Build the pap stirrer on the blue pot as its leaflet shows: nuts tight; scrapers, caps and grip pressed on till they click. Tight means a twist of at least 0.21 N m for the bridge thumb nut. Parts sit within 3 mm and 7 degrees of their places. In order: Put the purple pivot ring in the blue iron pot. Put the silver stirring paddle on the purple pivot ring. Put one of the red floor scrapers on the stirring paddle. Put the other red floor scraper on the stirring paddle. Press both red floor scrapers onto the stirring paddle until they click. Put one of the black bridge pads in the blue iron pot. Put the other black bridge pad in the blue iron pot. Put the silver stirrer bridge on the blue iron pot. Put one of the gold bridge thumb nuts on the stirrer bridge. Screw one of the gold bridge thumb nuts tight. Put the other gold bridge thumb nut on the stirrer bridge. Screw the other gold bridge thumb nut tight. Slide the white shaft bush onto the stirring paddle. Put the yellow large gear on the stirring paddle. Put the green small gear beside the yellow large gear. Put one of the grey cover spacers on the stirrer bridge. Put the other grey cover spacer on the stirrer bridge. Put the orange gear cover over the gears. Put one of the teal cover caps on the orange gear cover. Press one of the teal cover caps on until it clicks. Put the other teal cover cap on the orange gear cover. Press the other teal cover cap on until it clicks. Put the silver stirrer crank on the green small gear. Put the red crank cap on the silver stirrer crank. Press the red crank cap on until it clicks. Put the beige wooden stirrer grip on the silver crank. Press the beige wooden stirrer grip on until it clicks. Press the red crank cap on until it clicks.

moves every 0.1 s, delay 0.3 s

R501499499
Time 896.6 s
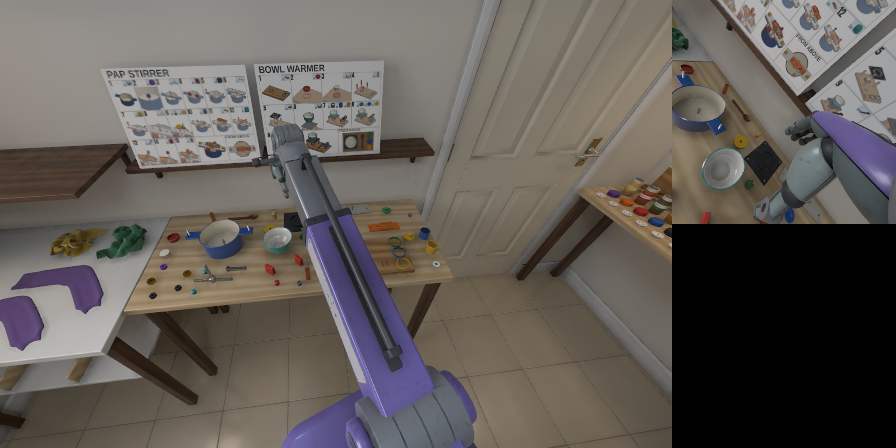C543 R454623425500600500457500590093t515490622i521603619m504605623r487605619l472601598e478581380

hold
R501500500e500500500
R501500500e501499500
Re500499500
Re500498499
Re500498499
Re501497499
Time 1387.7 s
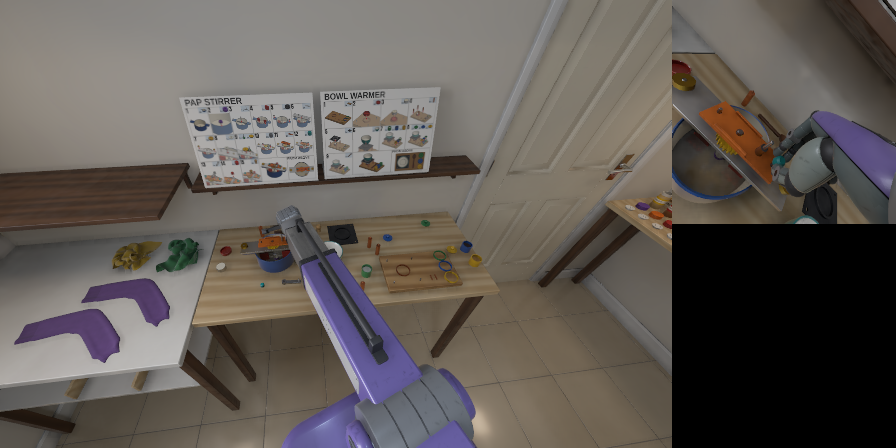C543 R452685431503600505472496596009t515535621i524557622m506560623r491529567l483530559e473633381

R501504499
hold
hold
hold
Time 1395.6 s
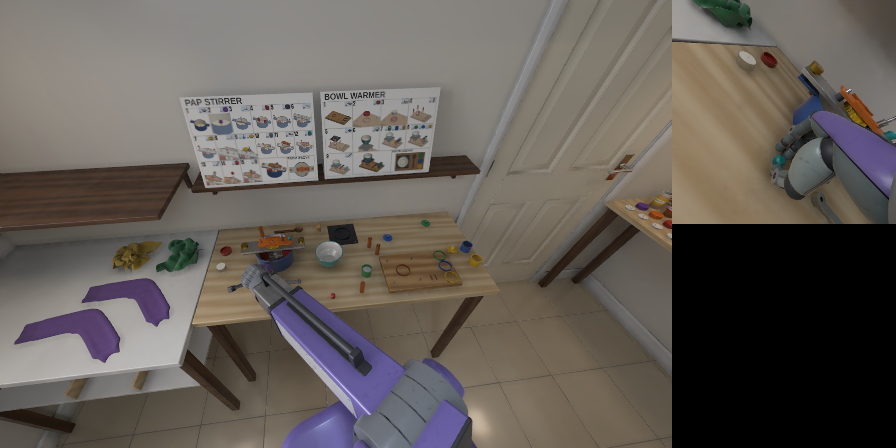C543 R427716394505600501472500596016t516534620i524567623m506563622r492531575l483532567e452658350

Rt499498501i500501501m500499501r500499496
Rr500500496l500501499
R501496500l500501501
R501493500t500501500i500499500m500498500r499501499l500501502
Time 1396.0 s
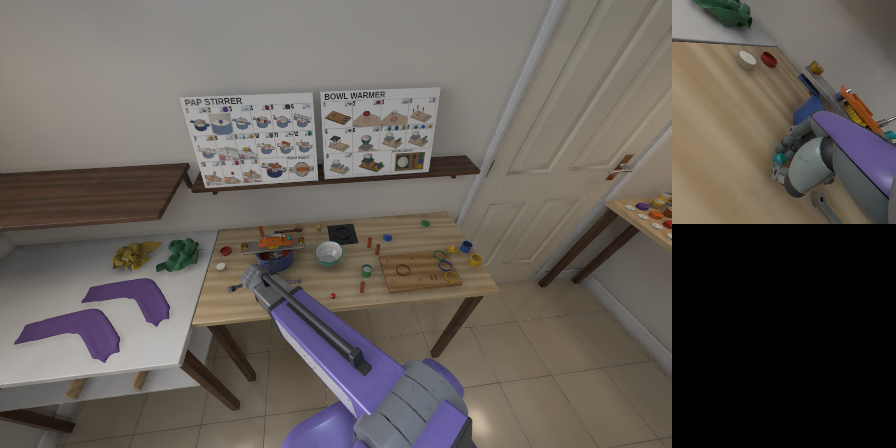C543 R427716394505600502472500596011t516537620i523564622m506562621r492529571l484530562e452658350

R501487500t500502500
R501481500l500500502
R501478500t500502500i500498500m500498500r500500499
R501481500m500497499
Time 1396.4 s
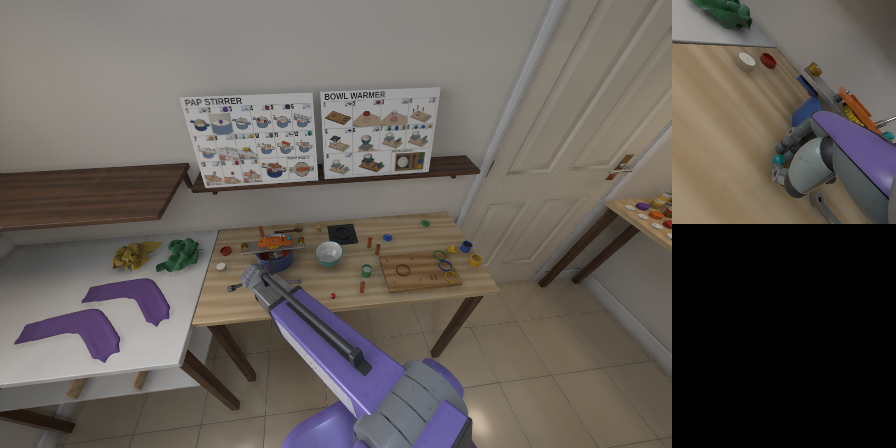C543 R427715394505600501472500596014t516535621i523565623m506561622r492529569l483531561e452657350

R501488500t500502500
Rt500503500i500499500m500497499
Rt500504499
Ri500498500
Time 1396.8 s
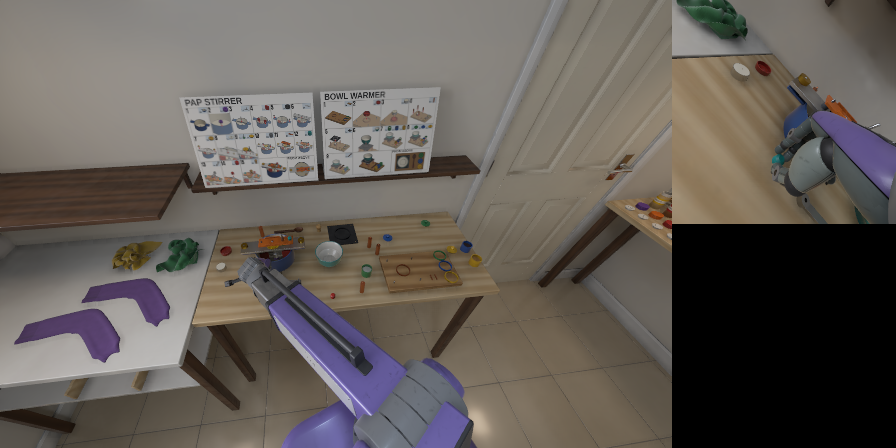C543 R427707394505600501472500596012t516535621i523563623m506560623r492530570l483531562e452650350

R501497500m500496499
R500489500t499505499i500497500
R500480501r500500498l501500500
R501471508500500501500t500506498m500496499r500500497l501500499
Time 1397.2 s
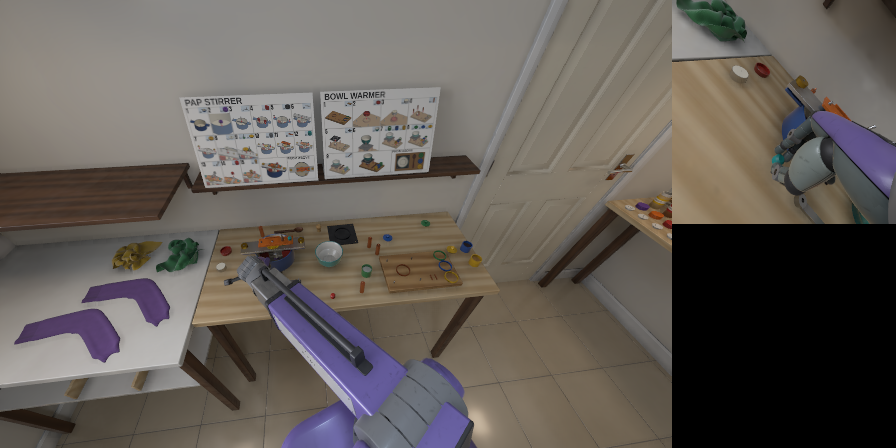C543 R427707394505600501472500596010t516536621i523563623m506560623r492530570l483531562e452650350

R501467517t500507498
R500468529500500502500m500495498r500500497
R499473537
R499476542501500502500
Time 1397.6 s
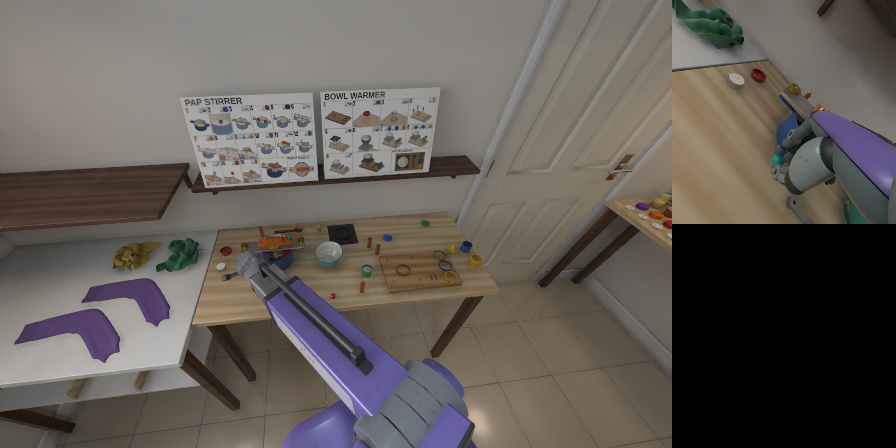C543 R426699395504600502472500596010t515536622i523562623m507559623r492530569l483531562e452644351

R499477543t500507497r500500497l501500500
R498481542501500502500
R498488538501500502500t501508497m499495498l501501499
R500497529501500502500i500497499r499500497
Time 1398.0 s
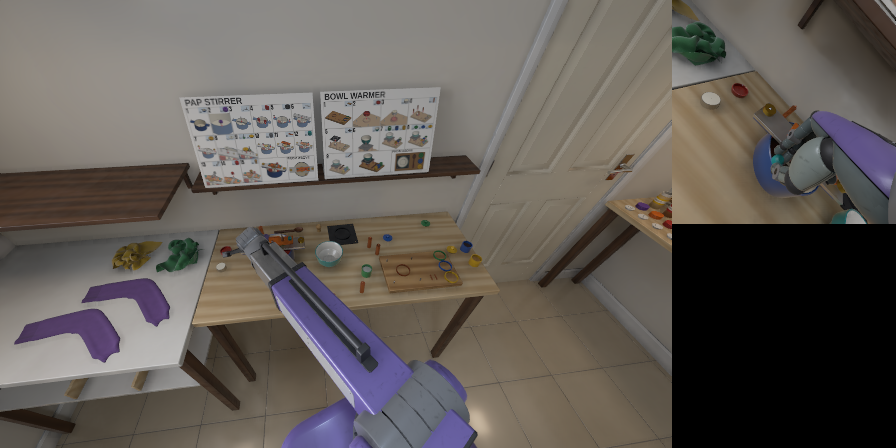C543 R425688409502600501472499596009t516536622i523562623m507559623r492530568l483531561e451634364

R500504516t501509497l501500499
R501504506r499499497
Rl500500499
R501499500t500508497m500494498
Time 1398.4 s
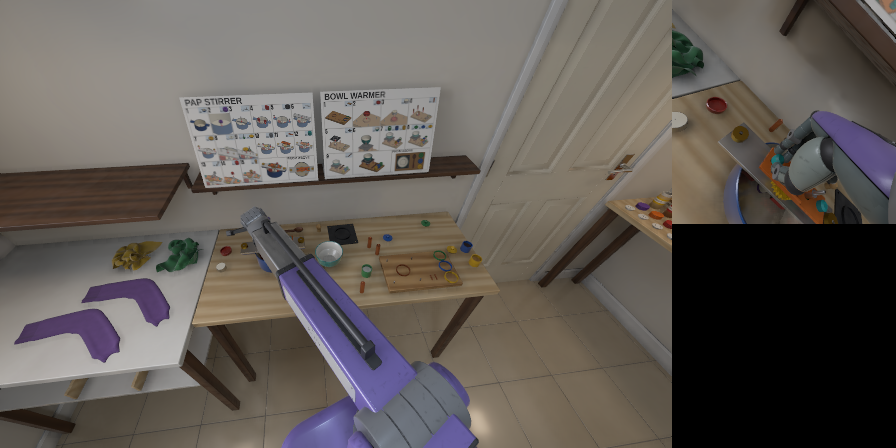C543 R424683425500600502472498596009t516537621i523562623m506559623r492530566l483531559e450631378

hold
hold
hold
R502500498
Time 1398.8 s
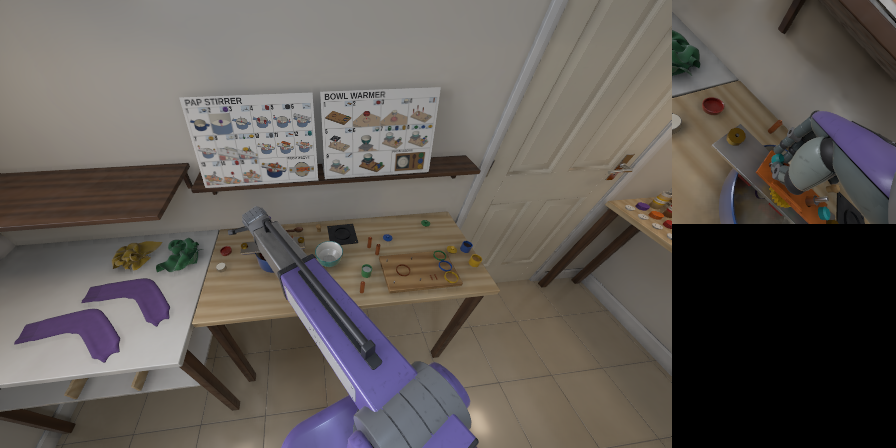C543 R424684427499600502472498596008t516537621i524562622m506559623r492529564l482531557e450632380

R503501498500500499500
hold
R501500499
hold
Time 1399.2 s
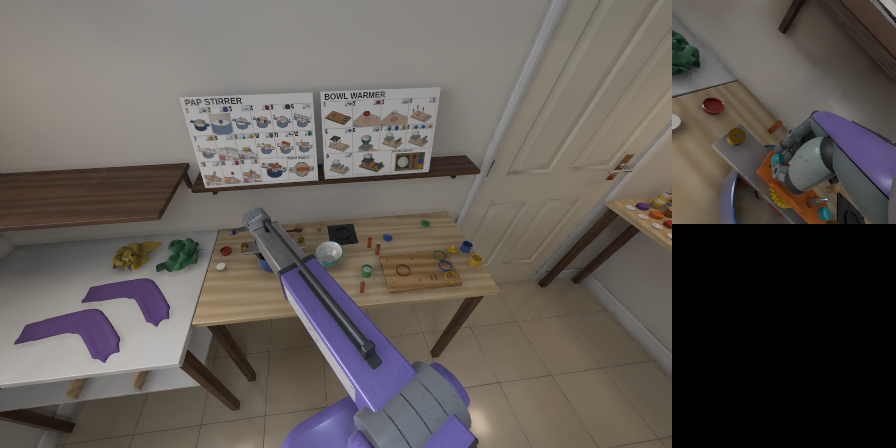C543 R424684427499600502472497596008t516537621i524562622m506559623r492529564l482531557e450632380

hold
R501499500499500500500
R502500501
hold
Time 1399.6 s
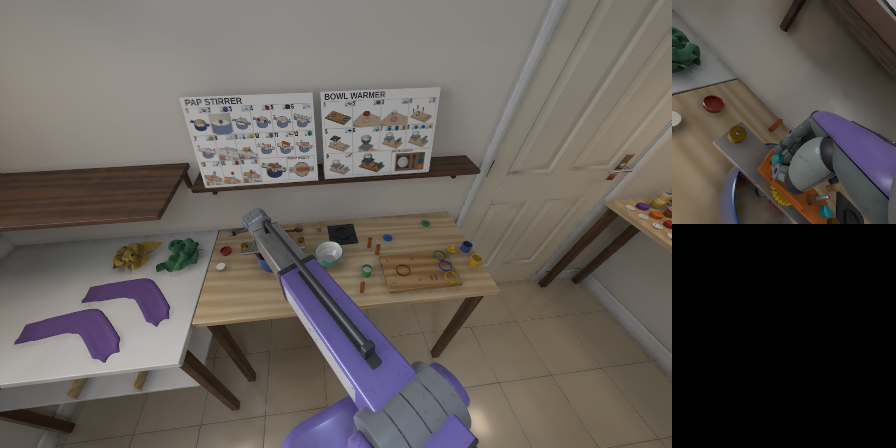C543 R424685427500600502472498596008t516537621i524562622m506559623r492529564l482531557e450633379

R501500500
R501501499
R501503499
R501504500
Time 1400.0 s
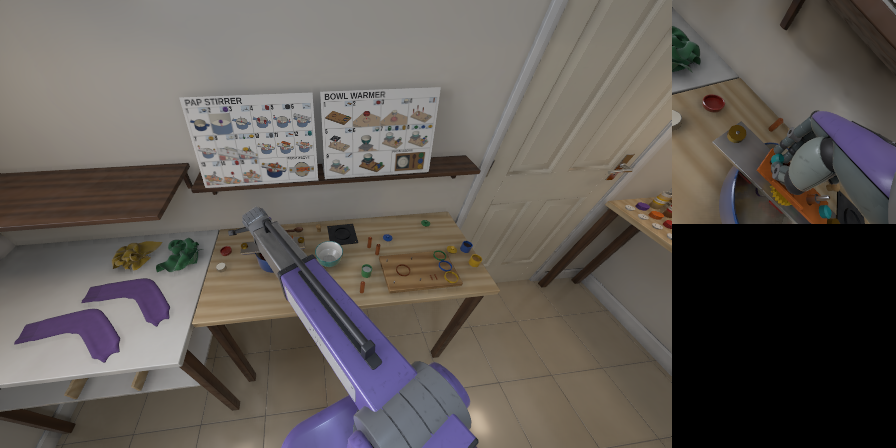C543 R425685427500600501472499596008t516537621i524562622m506559623r492529564l482531557e450633380

R501503500
R501501499
R501500499
hold
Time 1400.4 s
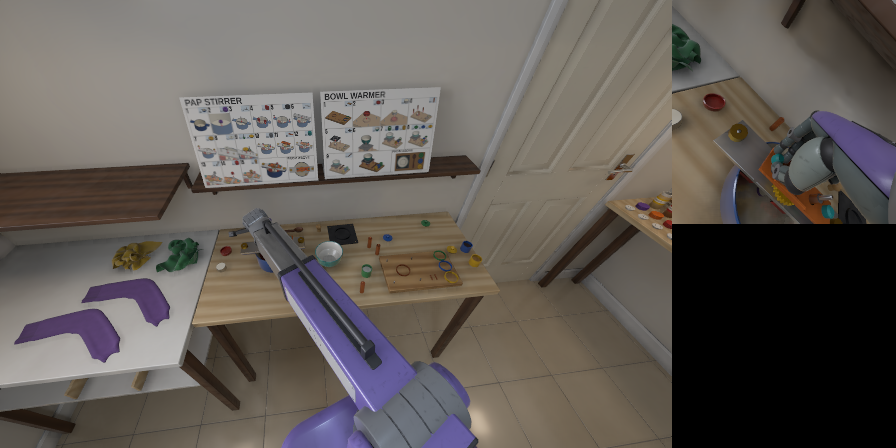C543 R424687427500600502472499596008t516537621i524562622m506559623r492529564l482531557e450634380

hold
Rt500506498i499497500m500496498r500500499l501500500
Rt500502499i500499500m500499499
Rt500499500i500500499m500501500r499500500l500500501
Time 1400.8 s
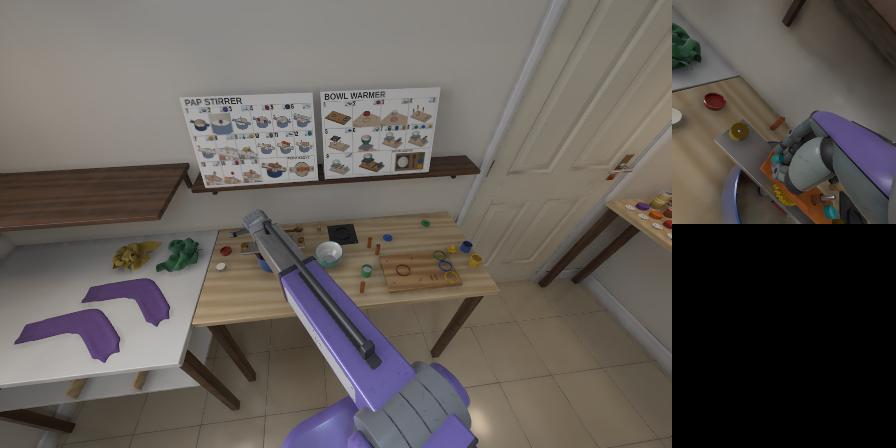C543 R424687427500600502472499596008t516537621i524562622m506558623r492529564l482531557e450634380

Ri500501500r499500500l500500501
Rt500499500m500501500r500500501l500500501
Ri500502500r501500500l501500500
Rt500497500i500505500m500503500
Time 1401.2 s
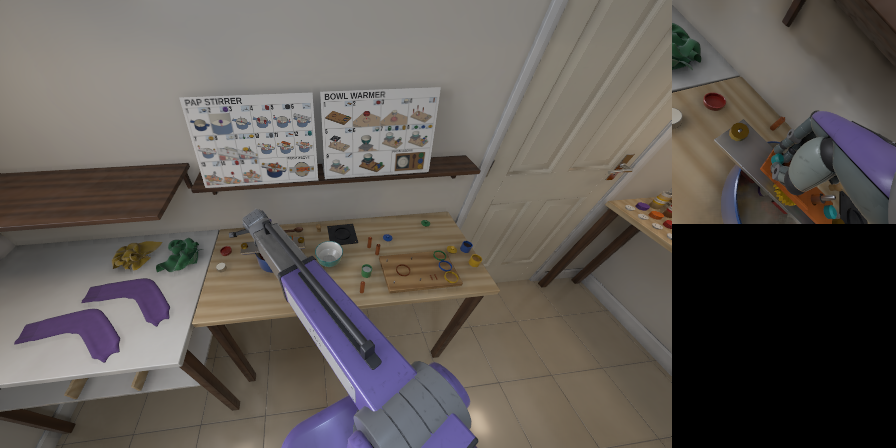C543 R424687427500600502472499596010t516536621i524563623m506560623r492529564l482531557e450634380

Rt500493500i500509500m500509499r500500503l501500503
Rt499492500i500507500r499501507l501500505
Ri500503500r499501506l500501509
Rl500501506
